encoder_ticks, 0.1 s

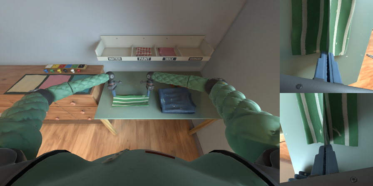R joints 63 28 -92 79 94 -83 -45, 723 -83 825, -46 10 -88, 89 10 -45, 2. L joints 56 42 -81 81 88 -90 -56, 721 268 826, -46 -10 -88, -89 9 45, 2. Torso joints 869. Base. Head 0 52. Camera 143 2 1621, 61 0 -79, 0 -100 0
2761,2371,1002,2944,3118,1101,1531,2,2682,2520,1129,2971,3054,1028,1410,2,869,0,0,2048,2048,2638

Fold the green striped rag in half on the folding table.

2756,2353,1004,2903,3134,1084,1509,0,2681,2503,1128,2934,3067,1011,1392,0,869,0,0,2048,2048,2638
